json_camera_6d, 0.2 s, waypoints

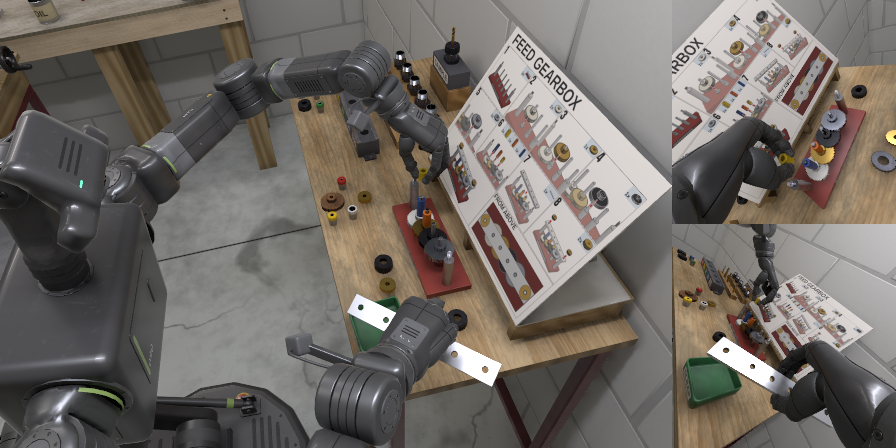R 119 159 709, 30 37 88, 47 -86 20, 26, tips 15 25 124, 24 66 126, 6 67 125, -10 43 56, -22 42 51. L 159 -93 926, 10 66 74, -94 -19 30, 6, tips 14 -36 124, 24 -56 126, 6 -58 126, -10 -43 56, -22 -42 51. Base. Camera 782, -10 -66 -74
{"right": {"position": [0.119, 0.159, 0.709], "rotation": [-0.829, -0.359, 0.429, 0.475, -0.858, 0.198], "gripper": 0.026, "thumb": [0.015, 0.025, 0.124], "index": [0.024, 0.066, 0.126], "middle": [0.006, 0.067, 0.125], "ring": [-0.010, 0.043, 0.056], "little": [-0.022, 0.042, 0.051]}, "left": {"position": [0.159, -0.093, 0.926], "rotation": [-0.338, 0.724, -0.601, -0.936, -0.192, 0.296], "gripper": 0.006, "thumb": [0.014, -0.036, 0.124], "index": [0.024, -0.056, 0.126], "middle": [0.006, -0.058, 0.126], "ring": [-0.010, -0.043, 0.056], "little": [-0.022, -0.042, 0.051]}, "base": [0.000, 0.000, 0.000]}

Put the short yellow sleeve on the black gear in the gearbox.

{"right": {"position": [0.119, 0.158, 0.708], "rotation": [-0.829, -0.360, 0.429, 0.475, -0.858, 0.197], "gripper": 0.011, "thumb": [0.018, 0.050, 0.116], "index": [0.022, 0.054, 0.122], "middle": [0.006, 0.058, 0.122], "ring": [-0.010, 0.043, 0.056], "little": [-0.021, 0.042, 0.051]}, "left": {"position": [0.163, -0.071, 0.904], "rotation": [-0.355, 0.720, -0.596, -0.930, -0.205, 0.306], "gripper": 0.000, "thumb": [0.015, -0.046, 0.121], "index": [0.023, -0.050, 0.124], "middle": [0.006, -0.052, 0.123], "ring": [-0.011, -0.043, 0.056], "little": [-0.022, -0.042, 0.050]}, "base": [0.000, 0.000, 0.000]}
